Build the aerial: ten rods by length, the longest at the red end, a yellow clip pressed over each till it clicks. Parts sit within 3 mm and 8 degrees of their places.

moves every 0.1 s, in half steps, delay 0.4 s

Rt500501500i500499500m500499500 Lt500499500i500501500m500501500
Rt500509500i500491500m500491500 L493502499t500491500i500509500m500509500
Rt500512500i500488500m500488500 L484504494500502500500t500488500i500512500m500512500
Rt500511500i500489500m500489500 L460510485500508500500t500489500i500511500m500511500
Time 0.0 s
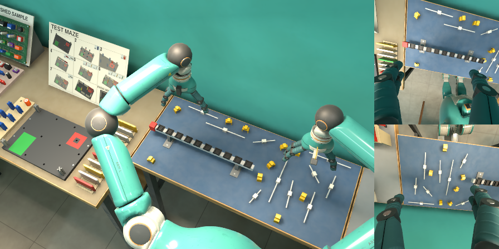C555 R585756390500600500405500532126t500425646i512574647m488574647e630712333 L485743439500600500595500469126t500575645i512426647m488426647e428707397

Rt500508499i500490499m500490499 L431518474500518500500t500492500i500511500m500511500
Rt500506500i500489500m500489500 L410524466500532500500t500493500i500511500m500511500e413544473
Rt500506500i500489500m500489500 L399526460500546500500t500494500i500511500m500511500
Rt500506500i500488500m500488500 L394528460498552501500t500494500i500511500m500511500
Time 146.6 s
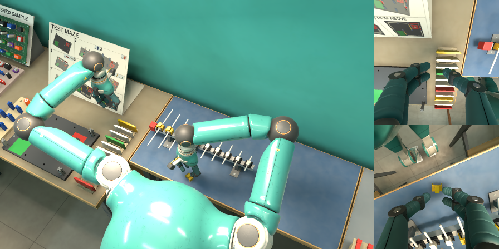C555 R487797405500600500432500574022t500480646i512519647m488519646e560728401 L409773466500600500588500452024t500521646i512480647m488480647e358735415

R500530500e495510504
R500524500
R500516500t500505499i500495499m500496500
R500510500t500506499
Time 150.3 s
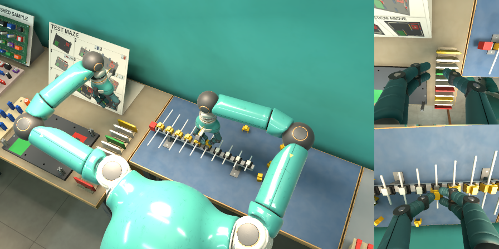C555 R505786430500600500411500545006t500488645i512512646m488512646e571731397 L409773466500600500588500452024t500521646i512480647m488480647e358735415

R502524499
R502530499497500499500
R501530502
R503528501
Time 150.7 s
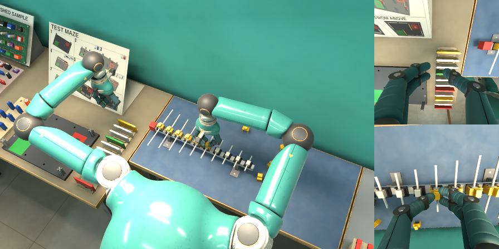C555 R505789430500600501411500545006t500488645i512512646m488512646e572732397 L409773466500600500588500452024t500521646i512480647m488480647e358735415

R504518500
R504508500
R503498501
R503492501
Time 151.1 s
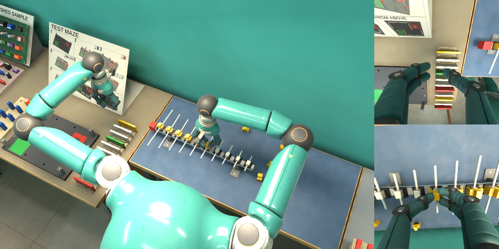C555 R505790430500600501411499545006t500487645i512511645m488511645e572733397 L409773466500600500588500452024t500521646i512480647m488480647e358735415

R503492501
hold
Ri500491497m500491497
hold
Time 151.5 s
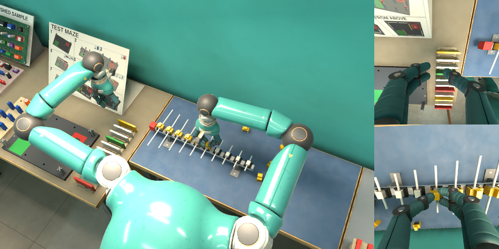C555 R505789430500600500411500545006t500488645i512512646m488512646e571733397 L409773466500600500588500452024t500521646i512480647m488480647e358735415

Rt500506497i500493497m500493497
R500500500t500502499i500498499m500498499
Rt500499500i500501500m500501500
Rt500498500i500502500m500503500
R501496502t500497500i500504500m500504500
R501478502t500497500e498480495
R504462498t500496500i500503500m500503500e499474492
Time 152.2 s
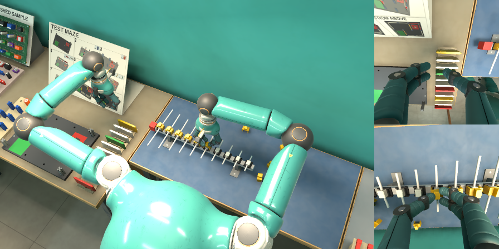C555 R505789430500600500411500545007t500488645i512513647m488513647e571733397 L409773466500600500588500452024t500521646i512480647m488480647e358735415

R514460492t500495500i500503500m500503500
R528466483500504500500
R553472472500516500500t500497501
R574476460500528500500
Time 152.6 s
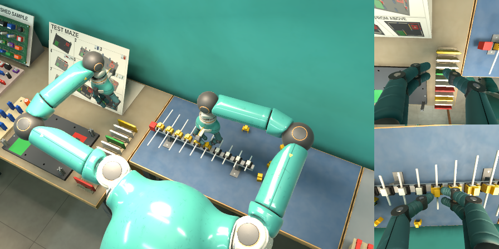C555 R505785430500600500411500545014t500485645i512516647m488516647e571731397 L409773466500600500588500452024t500521646i512480647m488480647e358735415

R584484453498542501500e571486433
R586490452498556501500e567484426
R584496453499564498500
R584502453499566498500
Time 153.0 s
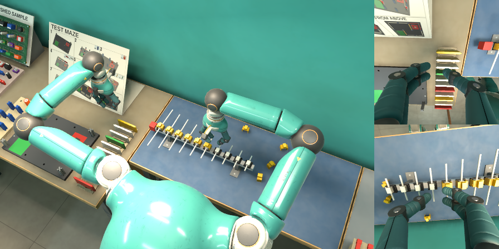C555 R514778426500600500415500552021t500480645i512519647m488519647e577727392 L409773466500600500588500452024t500521646i512480647m488480647e358735415

R585514455498566501500
R583526456498564501500
R574544460497564499500
R561558466499564498500e533520437
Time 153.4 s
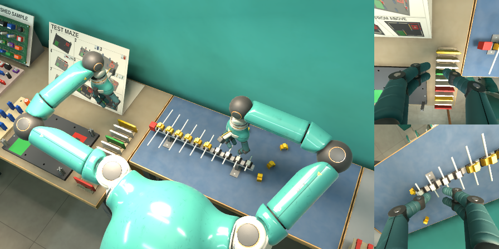C555 R532777415500600501443500582021t500480646i512519647m488519647e592724376 L409773466500600500588500452024t500521646i512480647m488480647e358735415

R542564477499558498500e522518457
R523560487500548500500e512518479
R509546496500532500500e506516495
R504532498500518500500e503512501
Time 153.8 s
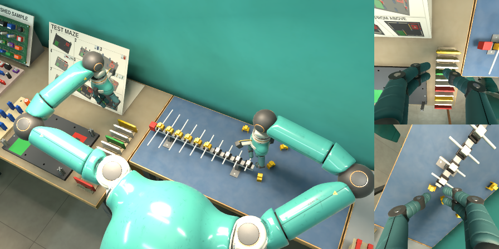C555 R549784406500600500489500599021t500480646i512519647m488519647e603728359 L409773466500600500588500452024t500521646i512480647m488480647e358735415

R500516500e501504502
hold
hold
hold
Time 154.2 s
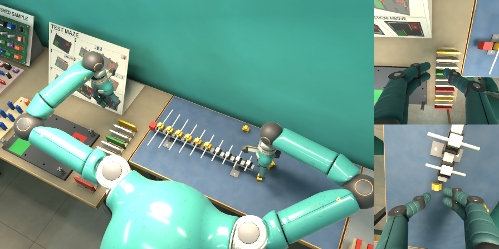C555 R553795404500600500519500598021t500480646i512519647m488519647e607731353 L409773466500600500588500452024t500521646i512480647m488480647e358735415

R500514500500502504500
R501528497501504508500
R501532497501504508500
R499530498
R500524500
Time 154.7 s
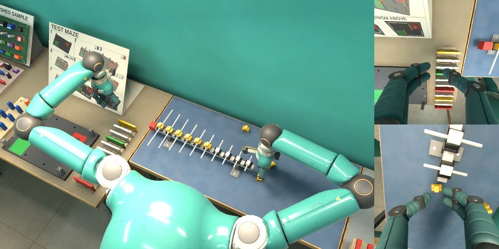C555 R553797404500600500521500598021t500480646i512519647m488519647e607732353 L409773466500600500588500452024t500521646i512480647m488480647e358735415

R500518500t500505500i500496500m500496500
R500510500t500506500i500495500m500495500
Rt500506500i500495500m500495500
R500502500t500506500i500495500m500495500
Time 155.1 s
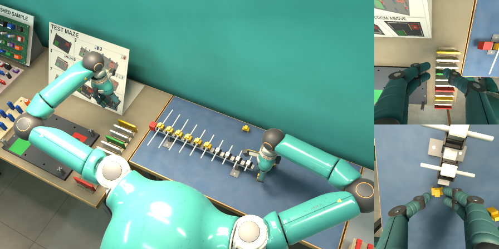C555 R553803404495600501523500597021t500480646i512519647m488519647e609735352 L409773466500600500588500452024t500521646i512480647m488480647e358735415

Rt500506500i500495500m500495500
Rt500501500i500494500m500495500
Rt500504498i500497499m500498499
Rt500508496i500495497m500495497
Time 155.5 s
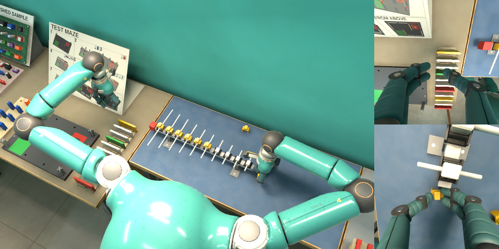C555 R553805404495600501523500597012t500485646i512515647m488515647e609736352 L409773466500600500588500452024t500521646i512480647m488480647e358735415

Rt500513494i500493496m500493496
R500498500
R500484500i500492497m500492497
R500464500500496500500
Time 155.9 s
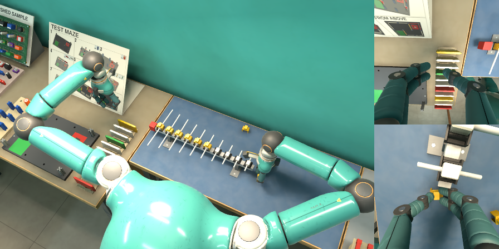C555 R553805404495600501523500597008t500487646i512512647m488512647e609736352 L409773466500600500588500452024t500521646i512480647m488480647e358735415

R499438503500484500500
R495414504502472499500
R487396506501456497500e484456507
R475388509499442498500
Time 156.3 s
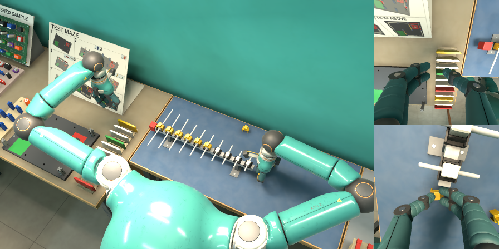C555 R553803403495600501523500597006t500489645i512512646m488512646e609736352 L409773466500600500588500452024t500521646i512480647m488480647e358735415

R453396517499436498500
R431416522499434498500
R411456531501432497500
R397496540501432497500e438488600
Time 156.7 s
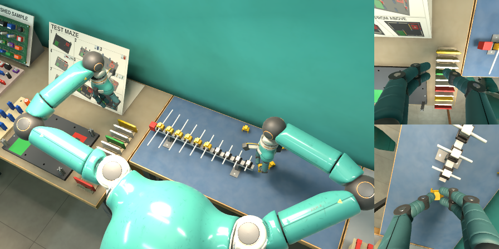C555 R551784404496600500497500600006t500489645i512512646m488512646e607729351 L409773466500600500588500452024t500521646i512480647m488480647e358735415

R396530547501434497500e433502600
R407548551502436499500
R426552551503442501500
R447546548504452500500
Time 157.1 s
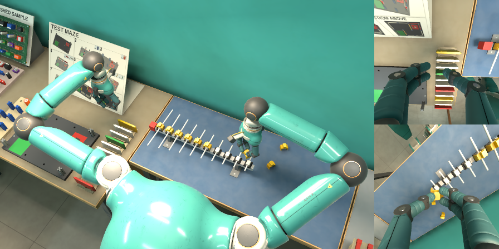C555 R536770410498600499450500586006t500489645i512512646m488512646e598723365 L409773466500600500588500452024t500521646i512480647m488480647e358735415

R469534538504468500500
R486524526502482499500
R495512513
hold
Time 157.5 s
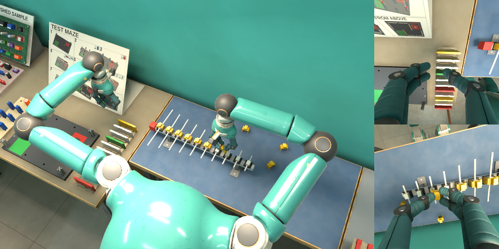C555 R518779421500600499417501556006t500489645i512512646m488512646e584726385 L409773466500600500588500452024t500521646i512480647m488480647e358735415

R500500500501500502500
hold
hold
R501508497498504501500
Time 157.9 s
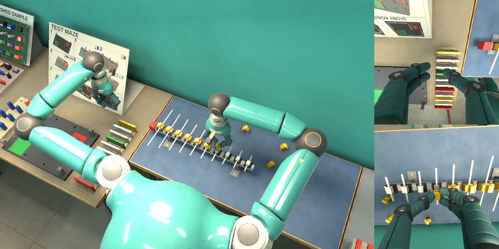C555 R514783425501600500411501545006t500489645i512512646m488512646e579730391 L409773466500600500588500452024t500521646i512480647m488480647e358735415

R501516497498506501500
R502520499
R500518500
R500516500
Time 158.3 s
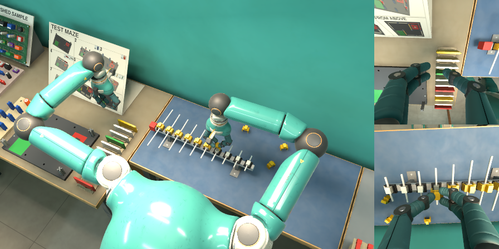C555 R514783425500600500411500545006t500489645i512512646m488512646e580730391 L409773466500600500588500452024t500521646i512480647m488480647e358735415

R500514500
R500516500
R500520500e499506503
R499524498e499506503
